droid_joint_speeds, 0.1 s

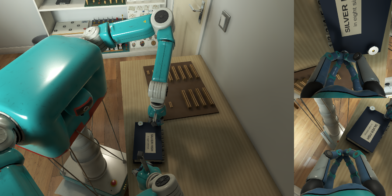R joints 66 42 -52 84 114 -99 47, 421 -138 876, -52 38 -76, 85 24 -46, 6, tips 0 -9 124, 9 0 123, 0 10 124, -9 0 123. L joints 105 44 -107 112 98 -58 137, 400 123 826, 1 0 -100, -59 -80 0, 0, tips 0 4 120, 5 0 120, 0 -4 119, -7 0 119. Torso joints 365. Base. Camera 526 -369 1549, -22 64 -74, 94 33 0

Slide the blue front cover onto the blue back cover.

[0.01, 0.00, 0.00, 0.01, 0.01, 0.00, 0.02, 0.96, 0.000, 0.000, 0.000, 0.000, 0.000, 0.000, 0.000, 0.000, 0.000, 0.000, 0.000, 0.000, 0.04, 0.05, 0.03, 0.03, 0.04, -0.03, -0.02, 0.84, 0.000, 0.089, -0.004, 0.087, 0.000, -0.005, 0.000, -0.087, -0.005, -0.071, 0.000, -0.005, 0.001, 0.000, 0.000, 0.00]
